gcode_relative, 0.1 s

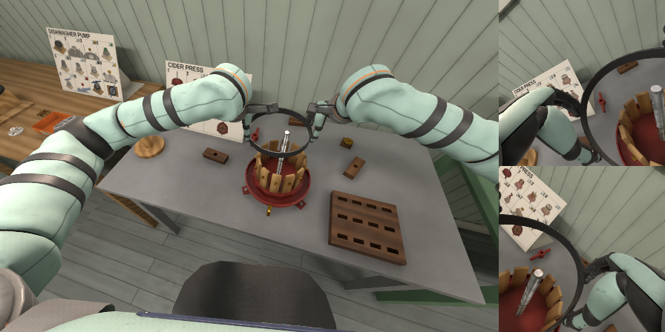R 500 -133 300, 1 21 -98, 100 -7 0, 55, tips 6 7 104, 16 78 105, 5 71 105. L 493 36 301, 3 -19 -98, -99 -16 0, 57, tips 6 -6 104, 16 -77 105, 5 -73 105. Base. Camera 113 4 645, 59 5 -81, 7 -100 -1

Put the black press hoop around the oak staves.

T1 G91 G1 X1.2 Y-6.2 Z-19.3 A0.0 B0.0 C0.0 S38.9
T1 M100 (thumb) 0.8 -2.4 0.9
T1 M100 (index) 0.0 1.2 0.0
T1 M100 (middle) 0.7 1.2 1.0
T2 G91 G1 X1.6 Y-7.3 Z-19.4 A0.0 B0.0 C0.0 S55.1
